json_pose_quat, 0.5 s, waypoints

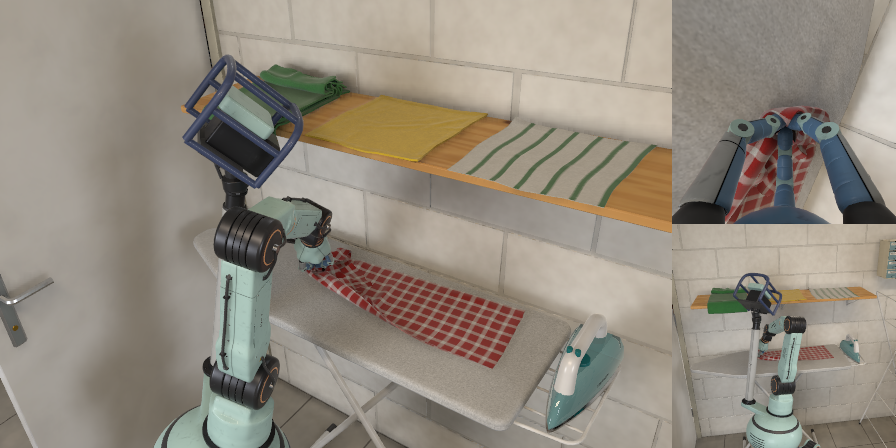R 158 374 928, -3 51 -86, 75 58 32, 2, tips 0 -4 146, 4 9 147, -10 7 140. Camera 116 -1027 1866, 7 86 -50, 99 -12 -7
{"arm": {"position": [0.158, 0.374, 0.928], "rotation": [0.123, -0.395, -0.880, -0.236], "gripper": 0.002, "thumb": [0.000, -0.004, 0.146], "index": [0.004, 0.009, 0.147], "middle": [-0.010, 0.007, 0.140]}}

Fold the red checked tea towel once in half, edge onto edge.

{"arm": {"position": [0.141, 0.378, 0.910], "rotation": [0.132, -0.393, -0.880, -0.233], "gripper": 0.034, "thumb": [0.000, 0.027, 0.121], "index": [-0.033, -0.019, 0.106], "middle": [0.010, -0.005, 0.124]}}
